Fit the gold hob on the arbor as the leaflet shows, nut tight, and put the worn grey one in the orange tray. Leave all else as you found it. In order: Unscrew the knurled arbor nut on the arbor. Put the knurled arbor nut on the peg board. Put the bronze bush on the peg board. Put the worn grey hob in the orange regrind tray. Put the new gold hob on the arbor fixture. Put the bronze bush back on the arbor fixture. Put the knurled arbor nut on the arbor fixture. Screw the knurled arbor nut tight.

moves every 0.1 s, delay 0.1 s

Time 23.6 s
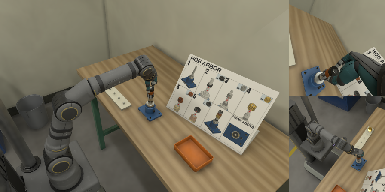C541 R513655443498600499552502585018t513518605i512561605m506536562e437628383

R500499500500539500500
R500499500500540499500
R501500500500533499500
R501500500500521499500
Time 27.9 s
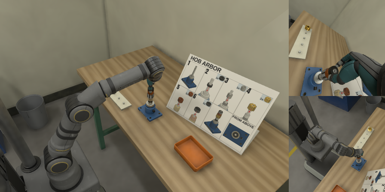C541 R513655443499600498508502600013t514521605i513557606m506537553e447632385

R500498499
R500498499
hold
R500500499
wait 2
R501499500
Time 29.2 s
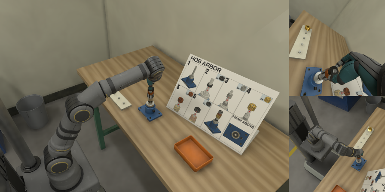C541 R513655443499600498508502600014t513521605i513557606m506538552e447632385

hold
hold
R500500499
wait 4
Rt500509498i501491498
Rt500502500i500498500
Rt500499500i500501500
Rt500498500i500501500
Rt500498500i500502500
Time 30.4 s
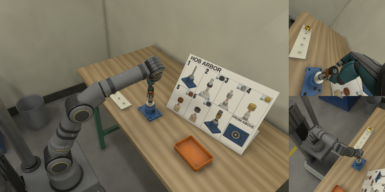C541 R513655443499600498508502600017t514520605i513560606m506538552e447632385

Rt500497500i500502500
Rt500497500i500503500
Rm500500501
Ri500500499m500499504
Rt499500499m500499505
Rm500500505
Rt499501500m500500505
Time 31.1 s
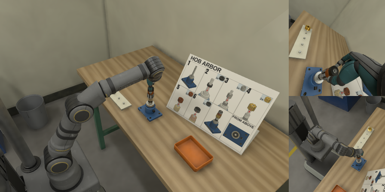C541 R513655443499600498508502600020t513516605i513562605m506537556e447632385

Rm500500505
Rm500499504
hold
hold
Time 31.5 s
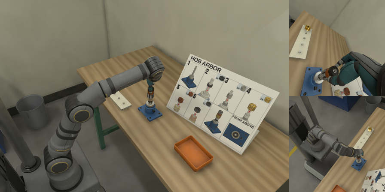C541 R513655443499600498508502600019t513517605i513561605m506537562e447632385

hold
R501499500
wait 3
R500499499500502500500
R500499500500513500500
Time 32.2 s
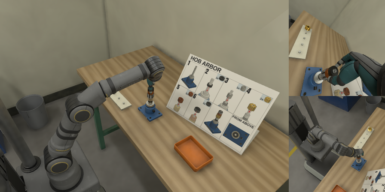C541 R513655443499600498508502600019t513517605i513561605m506536562e447632385

R500499500500526500500
R500500500500535500500
R500500500500539500500
R500500500500540500500
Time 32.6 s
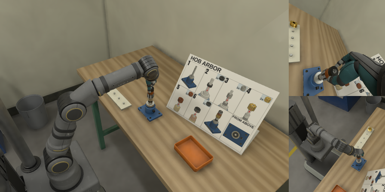C541 R513655443498600498536502593019t513517605i513561605m506536562e441629384

R500499500500540499500
R501499500500540499500
R501499500500539499500
R501499501500537500500
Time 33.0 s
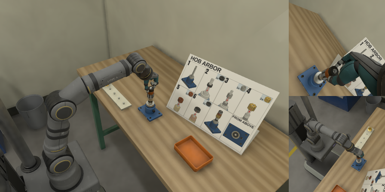C541 R514655443498600499574502567019t513517605i513561605m506536562e433626382

R501500500500527500500
R501499500
hold
hold
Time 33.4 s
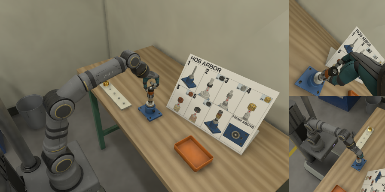C541 R514655443498600500590502543019t513517605i513561605m506536562e431626383

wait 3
Rt500506500i500496500
hold
Rt500501499i500496500
Rt500500499i500496500
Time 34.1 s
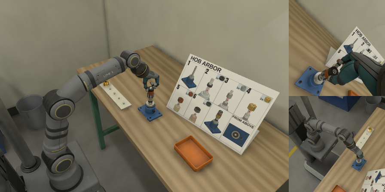C541 R514654443498600500590502543016t513519605i513559605m506536562e431626383

Rt500506499i500497500
Rt501512498i501493498m500500498
R500500500t502517496i502488496m500500497
hold
Rt501516496m500500497
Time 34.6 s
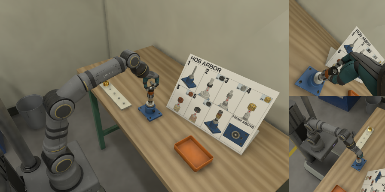C541 R514655443498600500590502543013t513521604i513557605m506536560e431626383

Rm500500497
hold
Rm500500497
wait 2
Rm500500498
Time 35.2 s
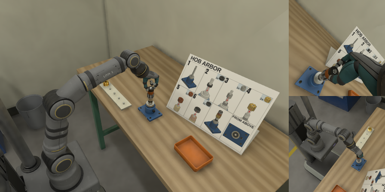C541 R514655443498600500590502543013t512521605i513557605m506537555e431626383

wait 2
R501500500500493500500m500501499
R501500500500481500500
R501500500500469500500
R501500500500462500500
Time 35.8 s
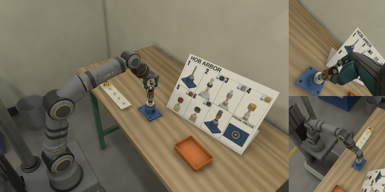C541 R513655443498600499587502549014t512521605i513557605m506537553e431626383

R501500499500460500500
R501500499501460500500
R501499499501460500500
R501499500500460500500
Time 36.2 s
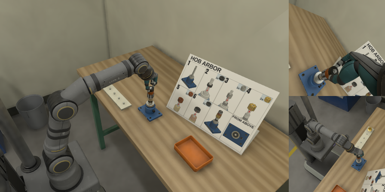C541 R513655443499600499557502582013t513521605i513558605m506538553e435627382

R501500500500460500500
R501500500500467500500
R501500500501479501500
R501500500500491501500
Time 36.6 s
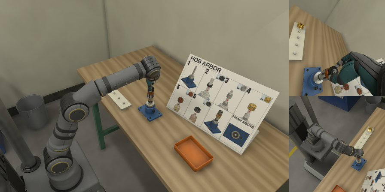C541 R513654443500600498516502599013t513521605i513558605m506538553e445631385

hold
hold
hold
R501500500500500500500
R501499499
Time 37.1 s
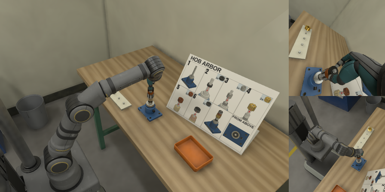C541 R513654443499600499508502600013t514521605i513558605m506538553e447632385

hold
R501498499
Rt499514496i502487497
R501498500
R501500500
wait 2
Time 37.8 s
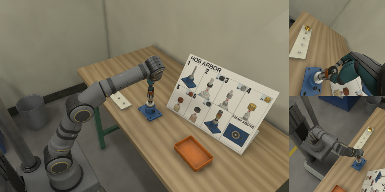C541 R514654443499600498508502600013t514522605i514558605m506538553e447632385

hold
hold
hold
hold
hold
hold
Rt500514496
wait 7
Rt500508498i500493498
Rt500501500i500499500
Rt500499500i500501500
Rt500499500i501502500
Rt500498500
Ri500501500
Ri500501500
Rt499498500i499500500m500500502
Ri499500500m500499505
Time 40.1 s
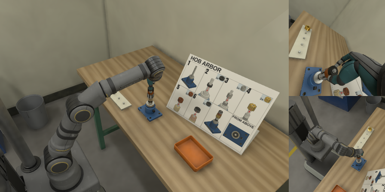C541 R514654443499600499508502600018t514518605i514561605m506538553e448632385

Rt499499500m500500505
Rm500500505
Rm499500505
Ri499501500
